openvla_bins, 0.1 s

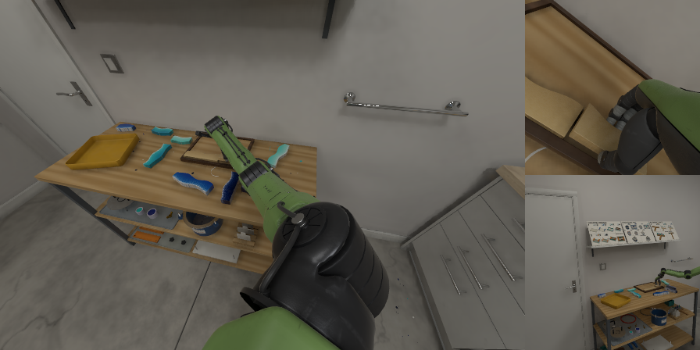R -167 -90 861, -1 79 61, 22 -60 77, 33, tips 15 23 124, 23 70 125, 6 71 125, -10 43 55. Base. Head -57 46. Camera 1445, 0 -70 -72

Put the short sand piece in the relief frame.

128 129 129 128 128 128 48 128 128 128 128 128 128 128 128 128 128 128 128 128 128 128 128 128
